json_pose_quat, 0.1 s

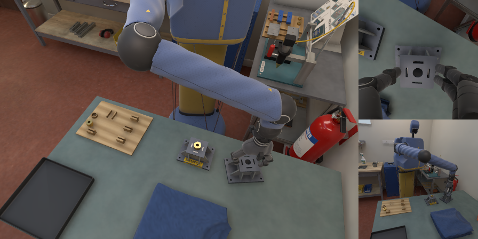R 716 170 98, 0 1 -100, -7 100 1, 78, tips 0 -52 176, 15 48 178, -15 49 178. Camera 1109 -110 941, -58 -2 -81, -4 100 0
{"arm": {"position": [0.716, 0.170, 0.098], "rotation": [0.001, 0.035, -0.999, -0.007], "gripper": 0.078, "thumb": [0.000, -0.052, 0.176], "index": [0.015, 0.048, 0.178], "middle": [-0.015, 0.049, 0.178]}}

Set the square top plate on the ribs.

{"arm": {"position": [0.716, 0.171, 0.093], "rotation": [0.001, 0.040, -0.999, -0.004], "gripper": 0.063, "thumb": [0.000, -0.021, 0.170], "index": [0.015, 0.023, 0.174], "middle": [-0.015, 0.024, 0.174]}}
